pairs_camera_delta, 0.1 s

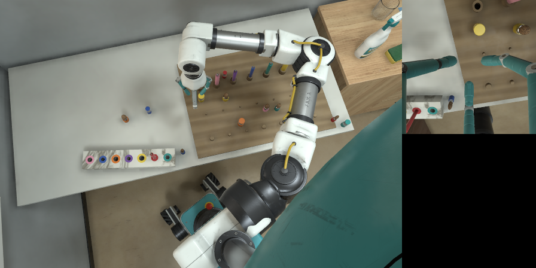R -22 -142 1123, 1 27 96, 88 45 -13, 43, tips 0 -28 199, 24 14 200, -24 14 200. Base. Camera 1212, 0 -26 -97

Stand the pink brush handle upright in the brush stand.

position x=+39 y=-49 z=+11 rotation rx=+0.3 ry=+0.0 rz=+0.0 grip=+1 thumb thumb_x=+0 thumb_y=+0 thumb_z=+0 index index_x=+0 index_y=+0 index_z=+0 middle middle_x=+0 middle_y=+0 middle_z=+0 | base forward=+0 left=+0 turn_left=+0.0
